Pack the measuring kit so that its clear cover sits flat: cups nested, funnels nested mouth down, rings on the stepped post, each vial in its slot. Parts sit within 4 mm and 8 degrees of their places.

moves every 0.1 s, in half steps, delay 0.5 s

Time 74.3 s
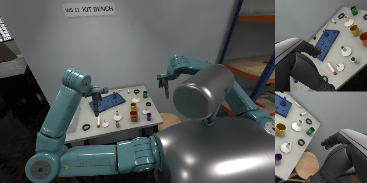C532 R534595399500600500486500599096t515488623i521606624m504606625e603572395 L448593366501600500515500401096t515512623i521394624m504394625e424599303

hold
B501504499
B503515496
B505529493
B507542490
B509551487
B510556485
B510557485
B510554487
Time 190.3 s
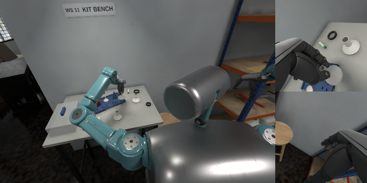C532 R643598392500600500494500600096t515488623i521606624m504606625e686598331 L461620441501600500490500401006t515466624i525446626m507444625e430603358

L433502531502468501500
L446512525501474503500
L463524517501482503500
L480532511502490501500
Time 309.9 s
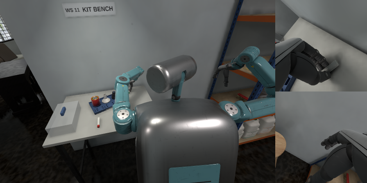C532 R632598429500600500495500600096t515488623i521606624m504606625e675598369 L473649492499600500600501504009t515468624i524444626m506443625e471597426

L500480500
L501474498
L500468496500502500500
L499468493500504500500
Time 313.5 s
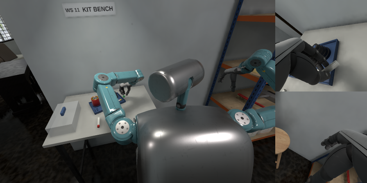C532 R633598414500600500495500600096t515488623i521606624m504606625e676598354 L468636456487599506593514465009t515468625i524445626m506443626e444579397

L431502458510528513500
L431504458512528514500
L434506462511526511500e426568396
L435506464510520508500m500504498
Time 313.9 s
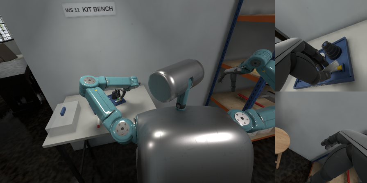C532 R633598414500600500495500600096t515488623i521606624m504606625e676598354 L457636446479597515580526446009t515468625i524445626m506443626e429578384

L438504468508514508500
L443502470507510505500
L444504474505506504500
L448506480503504503500
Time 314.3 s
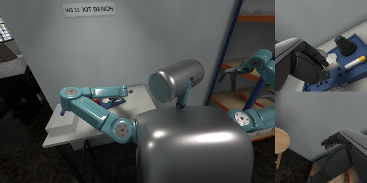C532 R633598414500600500495500600096t515488623i521606624m504606625e676598354 L442636438475593528564538433008t515468625i524445626m506443626e413588364

L462512488503504503500
L474518494
L486522498502500501500
L493520501
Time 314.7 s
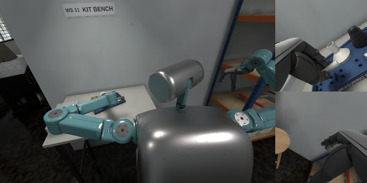C532 R633598414500600500495500600096t515488623i521606624m504606625e676598354 L430637432474590535557543430008t515468625i524445626m507444625e406601344

L497512503
hold
hold
hold
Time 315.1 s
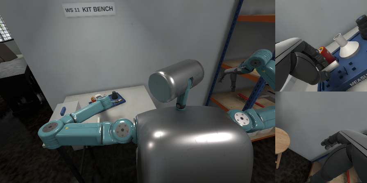C532 R633598414500600500495500600096t515488623i521606624m504606625e676598354 L423640430473589537555545430008t515468625i524445626m507444625e406607336

L500502500501502498500
L498506499
L496508498
L496508500501502498500t502490497i500504499
L497508501
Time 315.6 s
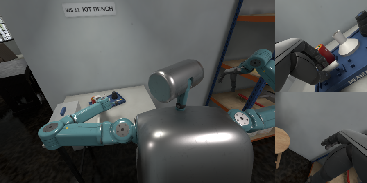C532 R633598414500600500495500600096t515488623i521606624m504606625e676598354 L423642430473589537555546430008t515468625i524445626m507444625e406607336

L498508499503502499500
L500504500
L500502500501500498500
hold
